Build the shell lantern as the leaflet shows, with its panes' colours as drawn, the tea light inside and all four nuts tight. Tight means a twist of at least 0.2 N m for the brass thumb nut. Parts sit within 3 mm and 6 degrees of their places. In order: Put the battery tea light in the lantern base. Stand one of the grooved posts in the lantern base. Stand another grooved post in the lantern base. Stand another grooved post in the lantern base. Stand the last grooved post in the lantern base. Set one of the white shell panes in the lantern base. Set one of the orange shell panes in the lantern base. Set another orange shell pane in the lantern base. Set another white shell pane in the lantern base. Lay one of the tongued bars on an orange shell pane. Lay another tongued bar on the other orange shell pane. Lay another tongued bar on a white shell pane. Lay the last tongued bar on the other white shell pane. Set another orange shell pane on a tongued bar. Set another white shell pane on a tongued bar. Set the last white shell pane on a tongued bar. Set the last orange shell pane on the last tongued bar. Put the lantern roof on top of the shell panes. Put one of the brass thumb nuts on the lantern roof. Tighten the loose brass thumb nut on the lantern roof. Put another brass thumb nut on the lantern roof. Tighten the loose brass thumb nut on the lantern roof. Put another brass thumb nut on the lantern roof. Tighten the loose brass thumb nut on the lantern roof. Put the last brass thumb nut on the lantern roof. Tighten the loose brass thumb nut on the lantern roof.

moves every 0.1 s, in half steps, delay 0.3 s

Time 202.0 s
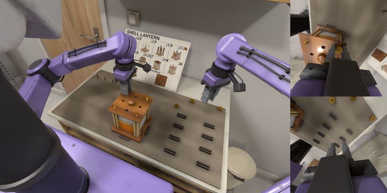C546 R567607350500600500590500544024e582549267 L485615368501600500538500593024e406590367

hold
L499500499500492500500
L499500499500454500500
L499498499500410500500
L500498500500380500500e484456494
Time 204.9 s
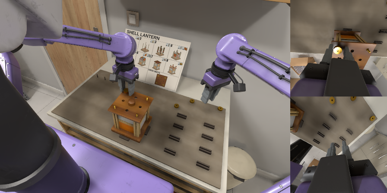C546 R567607350500600500590500544024e582549267 L485615367500600500590500457037e406543346

L500500500500368500500
L500500500500370500500e540466447
L500500500500378500500
L500498500500416500500
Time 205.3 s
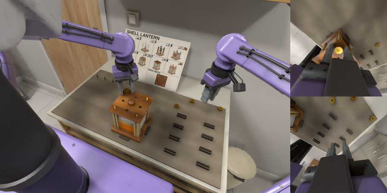C546 R567607350500600500590500544024e582549267 L485615367500600500593500538037e411534337

hold
L499500501500490500500
L499500501500500500463
hold
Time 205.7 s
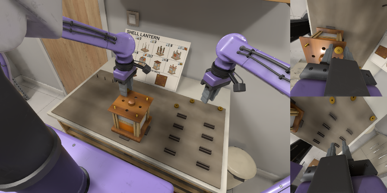C546 R567607350500600500590500544024e582549267 L485615368500600500542500591037e418528328

hold
hold
L500500500500508500500
L500500500500546500500e480512525
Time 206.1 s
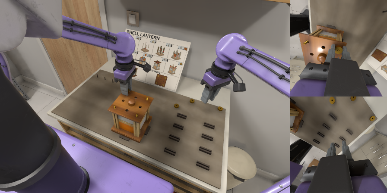C546 R567607350500600500590500544024e582549267 L485615368500600500538500593024e419528327

L500500500500590500500
L500500500500620500500e456534557
L500500500500630500500
L500500500500632500500e459544557
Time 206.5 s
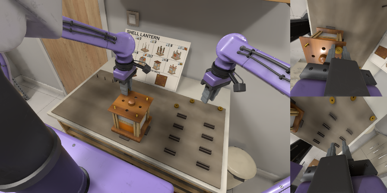C546 R567607350500600500590500544024e582549267 L485615368500600500553500585024e418529328

L501500499500630500500
L503500500500630500500e469548552
L503500500500630500500
L503500500500630500500e475552545
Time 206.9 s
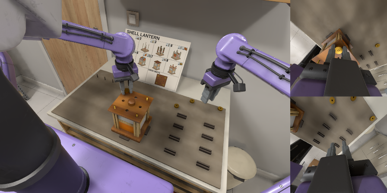C546 R567607350500600500590500544024e582549267 L485615368500600500598500519024e410535338

L503500500500630500500
L503500500500632500500
L503500500500632500500e486550536
L503500500500632500500
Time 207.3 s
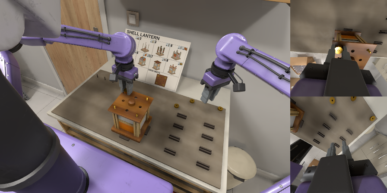C546 R567607350500600500590500544024e582549267 L484615368500600500580500441024e405544347

L503500500500630500500e489550533
L503500500500630500500
L503500500500630500500e494548527
L503500500500630500500
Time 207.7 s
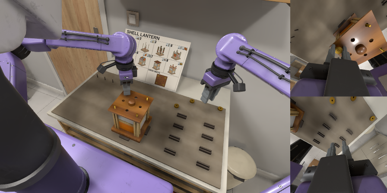C546 R567607350500600500590500544024e582549267 L484615368500600500509500400024e402553354

L504500498500632500500e498548523
L503500497500632500500
L503500497501632499500e501548520
L501500499501630499500
